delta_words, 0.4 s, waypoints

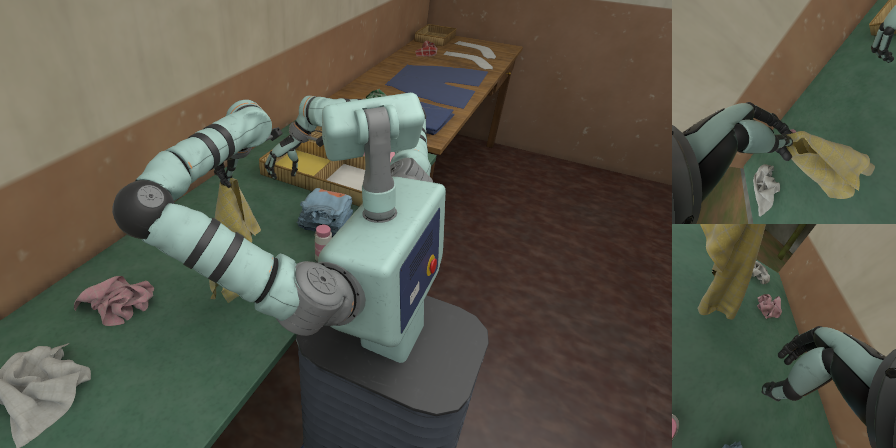R -135 717 1190, 0 100 0, -97 0 -25, 40, tips 13 13 105, 18 65 105, 3 65 105. L -234 590 941, 0 100 0, 81 0 -58, 0, tips 14 -47 102, 19 -55 105, 4 -30 100. Base. Camera 1016, 1 60 80, 100 -2 0

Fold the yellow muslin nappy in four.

R right 6 down 9 away 3 tipaway 0 close 1t500500500i500500500m500500500 L right 33 down 7 away 41 ccw 15t503479487i498519493m500500500 B500500500
